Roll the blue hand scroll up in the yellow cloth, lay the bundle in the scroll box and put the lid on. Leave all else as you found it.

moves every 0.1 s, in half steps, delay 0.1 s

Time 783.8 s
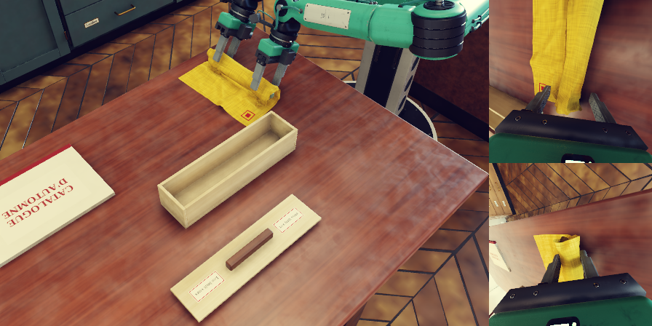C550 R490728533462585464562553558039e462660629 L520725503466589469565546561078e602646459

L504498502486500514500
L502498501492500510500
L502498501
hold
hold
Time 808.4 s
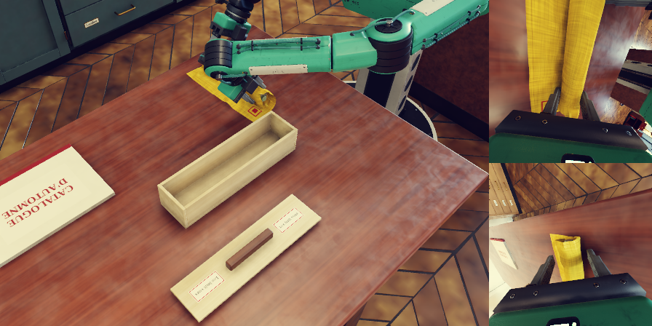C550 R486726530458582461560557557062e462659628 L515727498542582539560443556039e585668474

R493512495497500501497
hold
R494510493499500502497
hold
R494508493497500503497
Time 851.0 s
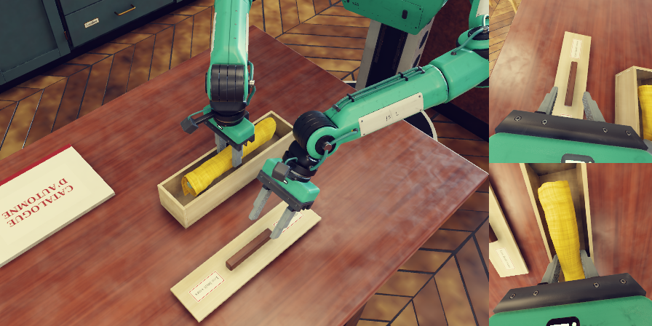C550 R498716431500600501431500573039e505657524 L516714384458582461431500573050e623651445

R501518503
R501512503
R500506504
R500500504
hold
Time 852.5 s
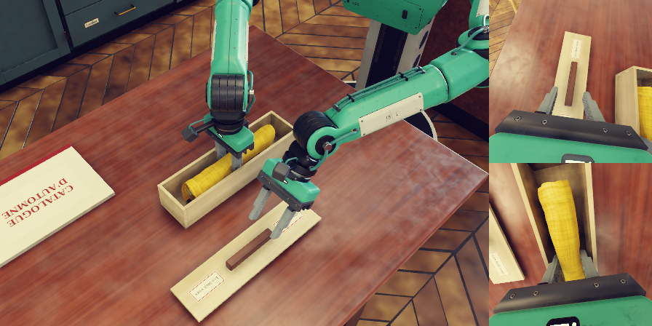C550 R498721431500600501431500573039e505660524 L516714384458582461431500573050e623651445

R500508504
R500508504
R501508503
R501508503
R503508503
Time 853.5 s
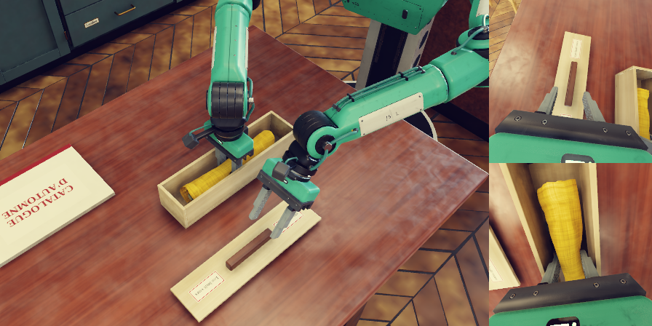C550 R498726431500600500431500573039e506662524 L516713384458582461431500573050e623651445

hold
hold
R500504504500500500514
R500504504500500500505
R501500503
R501498503
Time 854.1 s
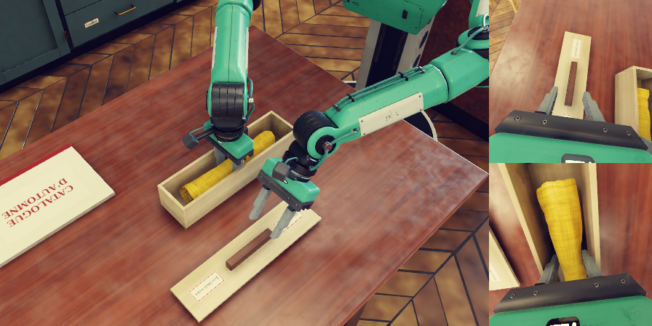C550 R498727431500600501431499573044e506663524 L516714384458582461431500573050e623652445

hold
hold
R500494504
R501490503
R503486503
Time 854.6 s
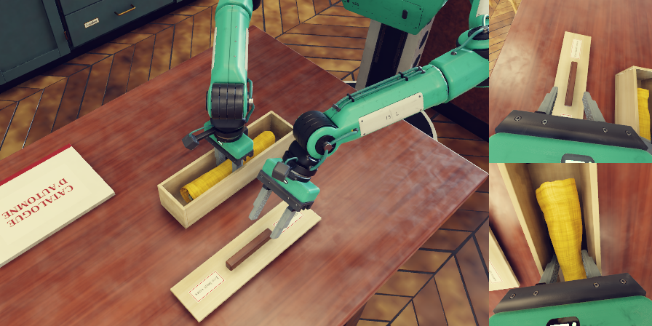C550 R498726431500600501431499573044e506662524 L516713384458582461431500573050e623651445

R503484503
R501480503
R501478503
R501474503
R501470503
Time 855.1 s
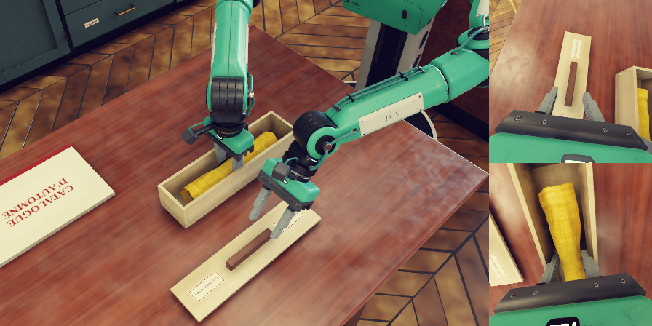C550 R498721431500600501431499573044e506659524 L516714384458582461431500573050e623651445

R500468504500500500504
R501462507500502500500
R504454512500502500503
R504454517500504500500
R502458520500506500504
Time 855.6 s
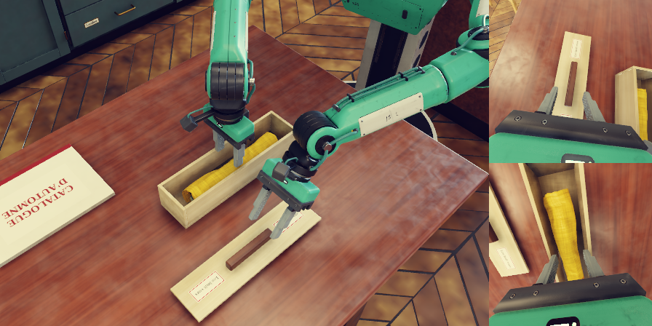C550 R499710433500600500433499574051e503653526 L516713384458582461431500573050e623651445

R500464532500508500500
R499466545500510500504e460472535
R496468557500510500500 L501498503
R493470564500512500504 L499500502500500500503
R491476570501512498500 L497504501
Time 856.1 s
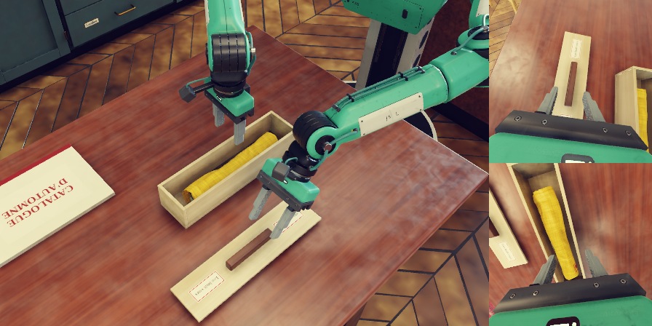C550 R498702443499600500439499579063e490645538 L516714384458582461431500573050e623652445

R490480572501512498503 L498506499500500500493
R491484570501512498500 L497506497
R490488565500512500503 L495508496500500500495
R491490563500510500500 L494512498
R494490562501510498500 L495514496
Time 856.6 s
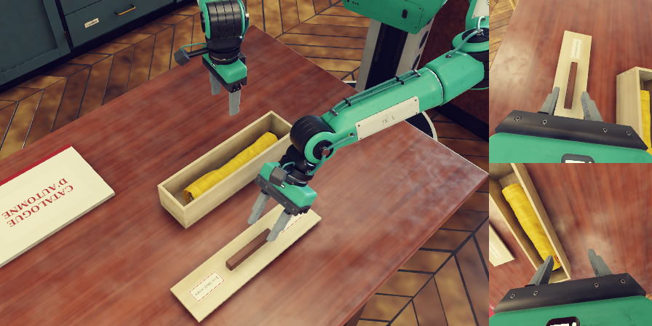C550 R495698462499600500448500586069e477642555 L515716383458582461431500573045e620655446

R494490562501510498500 L495512496
R493490564502510501505 L496510494499500502495
R493490564502512501500e479490550 L493512495
R493492564501512498500 L493514495
R491492563501510498500 L495512496
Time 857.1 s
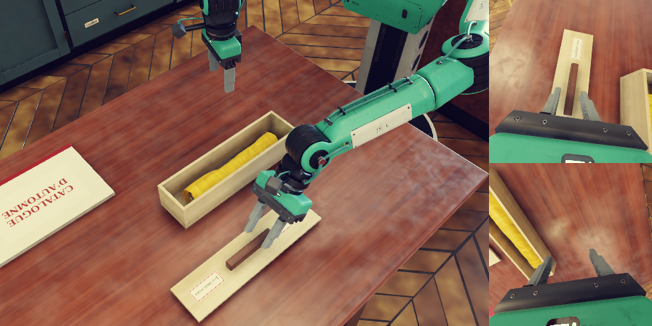C550 R493695479500600500457500591074e470640572 L513721381458582461432499573040e616660448

R491494563502510501504 L496510494498500499496
R495494560502508501500 L495512496
R494494556500508500500 L495512496500500500500
R495496548500508500500 L497510497
R497498540500506500500 L496508498
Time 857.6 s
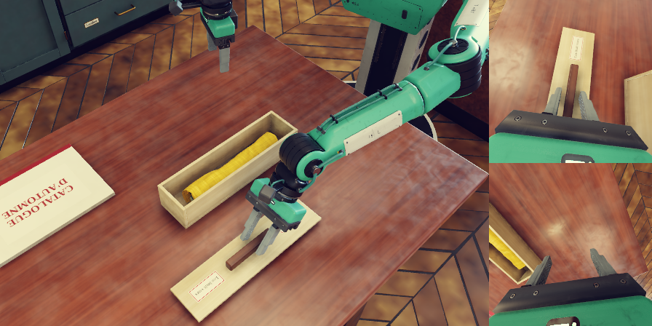C550 R490694495500600500466500594078e465640586 L511724379458582461432500573036e612664450

R499498530500504500500 L498506499
R501496520503504499505 L501502498500500500503
R502496510
R501498503500500500496 L504498502500500500496
hold
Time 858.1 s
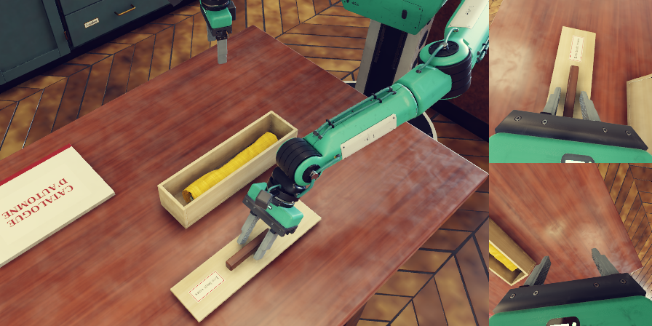C550 R489694501500600501469499595080e464640591 L510726379458582461432500573038e610666452

hold
hold
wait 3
R503498499 L505496504
R503498497
hold
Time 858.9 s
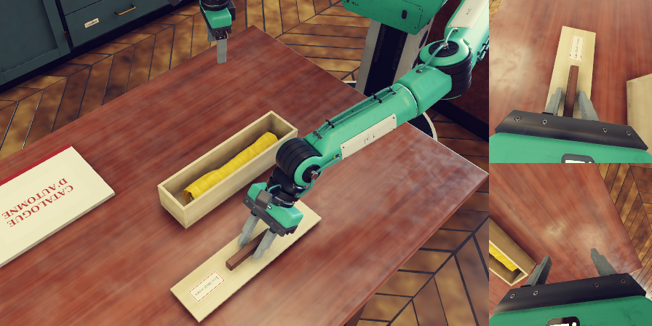C550 R489694501500600500469500595079e464640590 L510726379458582461432500573035e610665451

hold
hold
L505498504499500502489
hold
L504496502
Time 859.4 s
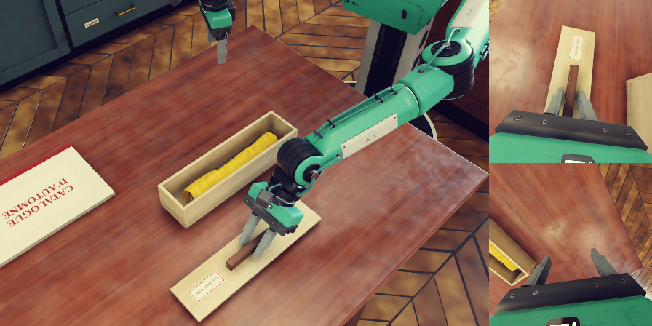C550 R489694501500600500469500595079e464640590 L510726379458582461432500573024e611665451

hold
hold
L504498502500500500476
hold
hold
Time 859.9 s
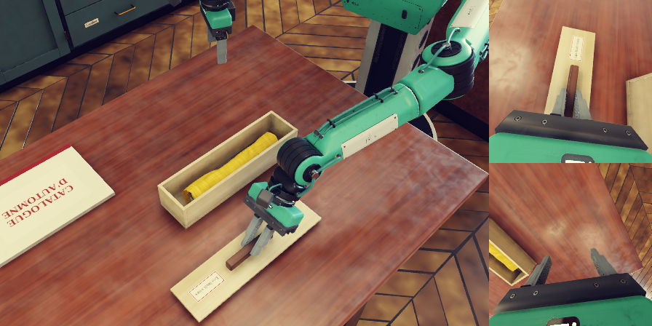C550 R489694501500600500469500595079e464640590 L510726379458582461432500573017e611665451

hold
L503496503
L505492504
L505484504
R504496502 L506476502
Re500502496 L505470504e495484502
L506468507
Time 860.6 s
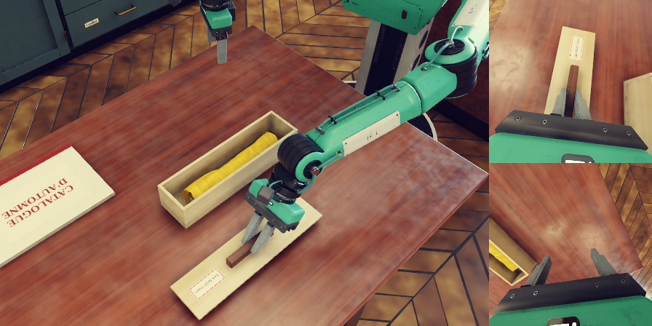C550 R489694501500600500469500595079e464640590 L510721379458582461432500573017e612662450

L504462510
L506462511
L504458517
L501458524
L500458530
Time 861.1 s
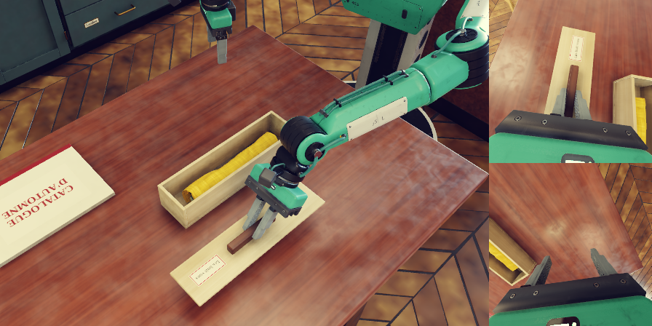C550 R489694501500600500469500595079e464640590 L510711384458582461432500573017e616654449

L499460534
L497466533500500500500
R502498501 L497474533e498478504
L496480537e498478506
Re502494494 L497484540
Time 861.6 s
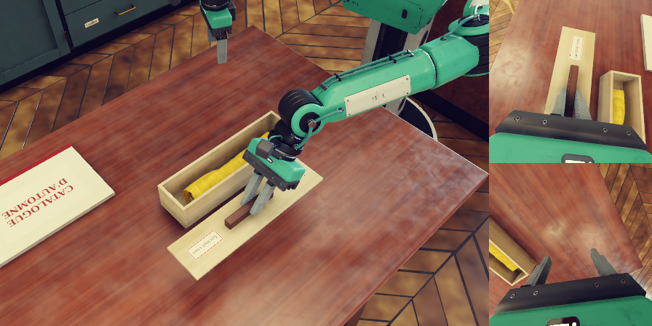C550 R489694501500600500469500595079e464641590 L509704392458582461432500573017e618646448

L494486541
L494486541
L491490544
L490488546
L489490547
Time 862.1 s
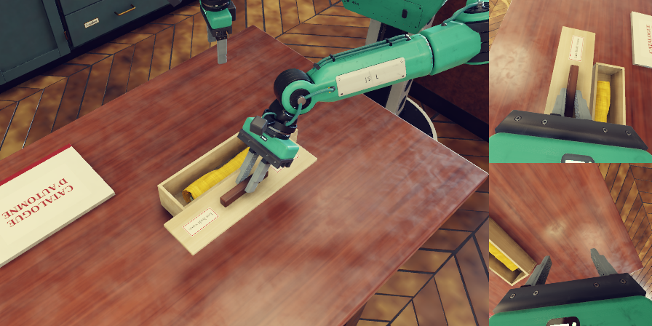C550 R489694501500600500469500595079e464639590 L506702405458582461432500573017e618641449

L489490547
L490490546
L490492546
L492496546
L492498544e487490512
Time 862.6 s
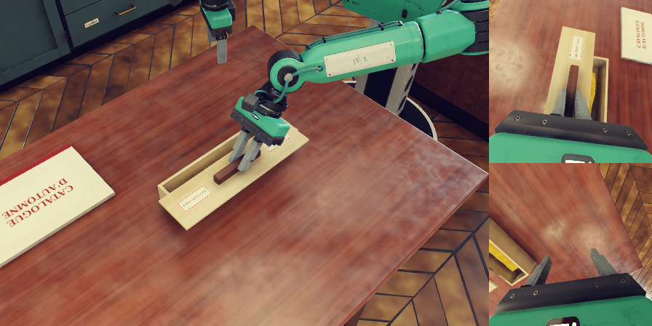C550 R489694501500600500469500595079e464639590 L502701416458582461432500573017e617637451

L494498545e487488512
L496500546e487492510
L495502543
L496506537
L498506532
